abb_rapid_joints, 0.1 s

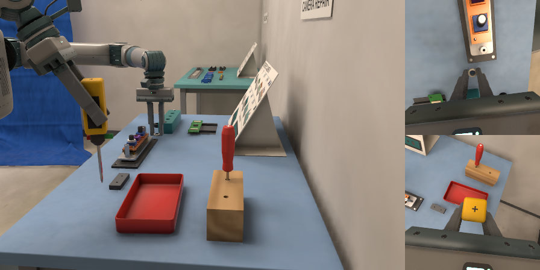R joints 109 85 -85 117 -93 83 -151, 552 -501 232, 52 4 -85, 8 -100 0, 42. L joints 87 21 -89 90 87 -90 -32, 637 60 26, 0 0 -100, -98 19 0, 23. Torso joints 572. Camera 695 -1205 402, 8 95 -30, 100 -9 0
T_ROB_R: MoveAbsJ [109.1,84.6,-85.3,117.1,-92.7,82.5,-151.3], vmax, fine, tool0;
T_ROB_R: g_MoveTo 41.9;
T_ROB_L: MoveAbsJ [87.1,21.3,-88.7,90.2,87.2,-90.0,-32.1], vmax, fine, tool0;
T_ROB_L: g_MoveTo 23.1;
Set_torso [571.8];

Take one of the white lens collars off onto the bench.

T_ROB_R: MoveAbsJ [109.1,84.7,-85.2,117.2,-92.7,82.6,-151.3], vmax, fine, tool0;
T_ROB_R: g_MoveTo 32.0;
T_ROB_L: MoveAbsJ [86.2,21.5,-89.1,90.0,86.1,-89.2,-32.4], vmax, fine, tool0;
T_ROB_L: g_MoveTo 0.0;
